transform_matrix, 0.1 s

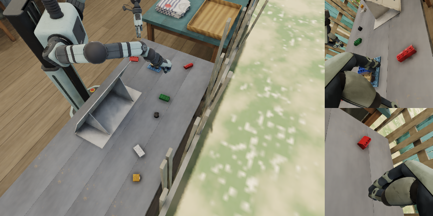R 614 -161 123, 0 0 -100, 94 34 0, 0, tips 12 39 104, 17 44 104, 5 39 103, -8 36 47. L 443 201 142, 0 0 -100, -12 99 0, 81, tips 13 8 104, 20 -86 105, 5 -87 105, -8 -34 55. Base. Camera 550 -919 945, 3 52 -86, 100 -5 1
right matrix: -0.337 0.941 0.005 0.614 0.941 0.337 0.001 -0.161 0.000 0.005 -1.000 0.123; gripper: 0.000; thumb: 0.012 0.039 0.104; index: 0.017 0.044 0.104; middle: 0.005 0.039 0.103; ring: -0.008 0.036 0.047
left matrix: -0.992 -0.124 0.002 0.443 -0.124 0.992 -0.005 0.201 -0.001 -0.005 -1.000 0.142; gripper: 0.081; thumb: 0.013 0.008 0.104; index: 0.020 -0.086 0.105; middle: 0.005 -0.087 0.105; ring: -0.008 -0.034 0.055
base: 0.000 0.000 0.000

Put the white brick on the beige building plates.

right matrix: -0.541 0.841 0.003 0.622 0.841 0.541 0.003 -0.204 0.000 0.004 -1.000 0.128; thumb: 0.017 0.067 0.087; index: 0.017 0.031 0.098; middle: 0.004 0.028 0.096
left matrix: -0.992 -0.124 0.002 0.443 -0.124 0.992 -0.004 0.201 -0.001 -0.005 -1.000 0.141; index: 0.020 -0.086 0.106
